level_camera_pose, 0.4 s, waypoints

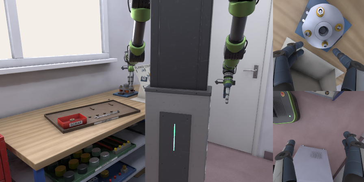R 628 392 1397, 0 100 0, 35 0 94, 126, tips 0 -75 146, 12 74 147, -12 74 147. L -45 321 1711, 0 100 -2, 13 2 99, 77, tips 0 47 144, 12 -48 145, -12 -47 145. Base. Camera 436, 0 23 97, 100 1 0
R657598599500600500535500594126t500500500i500500500m500500500 L489580678500600498513502599077t500500500i500500500m500500500 B500500500

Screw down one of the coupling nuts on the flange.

L486579658498599487512513598124t500525502i500477502m500477502
